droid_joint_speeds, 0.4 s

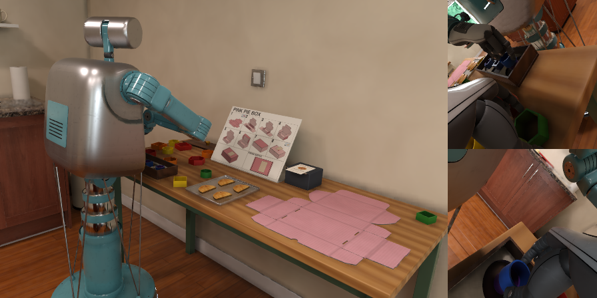R joints 64 7 -91 109 56 -57 0, 262 135 54, -1 3 -100, -17 99 3, 22, tips 15 21 124, 14 71 125, 7 44 63. L joints 34 53 -36 96 94 -90 -91, 378 284 27, 0 0 -100, 44 90 0, 41, tips 15 -8 124, 15 -85 125, 6 -44 74. Torso joints 288. Base. Camera -640 -1313 562, 70 66 -28, 70 -72 4

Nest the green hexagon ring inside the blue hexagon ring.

[0.00, 0.01, 0.00, 0.01, 0.00, 0.01, 0.00, 0.92, 0.000, 0.000, 0.000, 0.000, 0.000, 0.000, 0.000, 0.000, 0.000, 0.00, 0.00, 0.00, 0.00, 0.00, 0.00, 0.00, 0.56, 0.000, 0.000, 0.000, 0.000, 0.000, 0.000, 0.000, 0.000, 0.000, 0.000, 0.000, 0.000, 0.000]
